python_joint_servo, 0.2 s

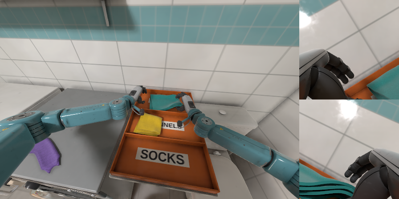R joints 59 37 -72 99 -28 -40 102, 649 -89 59, 66 36 -65, 70 2 72, 46, tips 15 16 124, 21 78 125, 4 77 126. L joints 72 42 -80 108 -7 -53 95, 638 117 87, 59 -27 -76, -79 0 -61, 44, tips 15 -17 125, 21 -76 125, 4 -76 125. Torso joints 251. Base. Head 9 40. Camera 175 13 465, 76 11 -65, 15 -99 0
right.servo_j([1.034, 0.638, -1.252, 1.727, -0.488, -0.701, 1.783])
right.gripper.move(0.046)
right.move_thumb(0.015, 0.016, 0.124)
right.move_index(0.021, 0.078, 0.125)
right.move_middle(0.004, 0.077, 0.126)
left.servo_j([1.260, 0.737, -1.397, 1.887, -0.114, -0.918, 1.656])
left.gripper.move(0.044)
left.move_thumb(0.015, -0.017, 0.125)
left.move_index(0.021, -0.076, 0.125)
left.move_middle(0.004, -0.076, 0.125)
torso.move(0.251)
base.move(0.000, 0.000, 0.000)
head.move(0.149, 0.701)

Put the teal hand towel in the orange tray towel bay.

right.servo_j([1.029, 0.663, -1.245, 1.739, -0.487, -0.686, 1.789])
left.servo_j([1.261, 0.737, -1.397, 1.887, -0.114, -0.919, 1.656])
head.move(0.148, 0.701)
